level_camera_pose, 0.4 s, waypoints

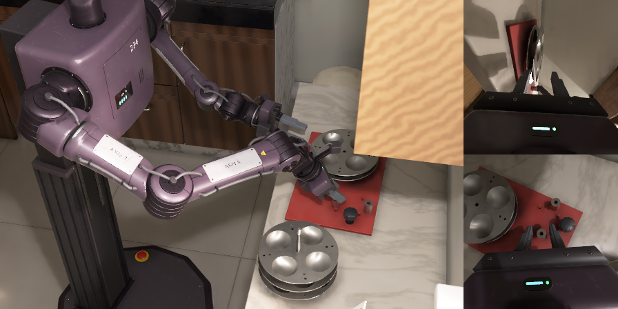R 211 1328 1248, 58 80 15, 26 0 -97, 34. L 134 1322 1465, 89 14 -43, 13 -99 -6, 43. Base. Camera 1387, -3 69 72, 100 4 0
R553832562558580515526500403034 L534831616589514457513401494043 B500500500

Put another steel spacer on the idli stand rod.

R553838562558580515525500403007 L534831616589514456512401494043
